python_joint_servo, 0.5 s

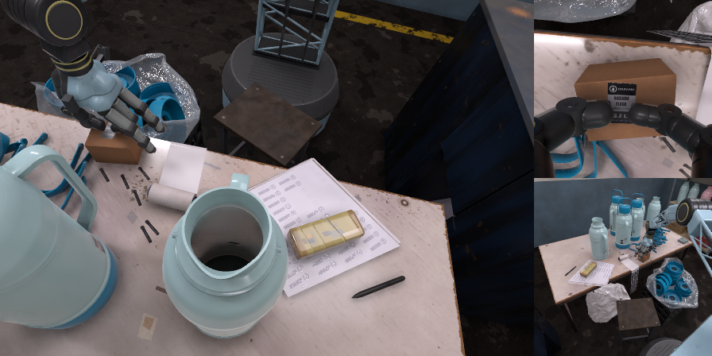R joints 24 67 2 61 -2 53 -114, 855 -343 676, -1 0 -100, -4 100 0, 13, tips 0 -21 157, 30 104 172, 0 15 158, -30 104 171. Torso joints 405. Camera 1232 34 1237, -52 0 -85, -19 97 12
arm.servo_j([0.425, 1.169, 0.034, 1.058, -0.037, 0.922, -1.998])
arm.gripper.move(0.013)
arm.move_thumb(0.000, -0.021, 0.157)
arm.move_index(0.030, 0.104, 0.172)
arm.move_middle(0.000, 0.015, 0.158)
arm.move_ring(-0.030, 0.104, 0.171)
torso.move(0.405)

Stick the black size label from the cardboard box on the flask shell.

arm.gripper.move(0.000)
arm.move_thumb(0.000, -0.014, 0.158)
arm.move_index(0.030, 0.125, 0.157)
arm.move_middle(0.000, 0.008, 0.160)
arm.move_ring(-0.030, 0.124, 0.157)
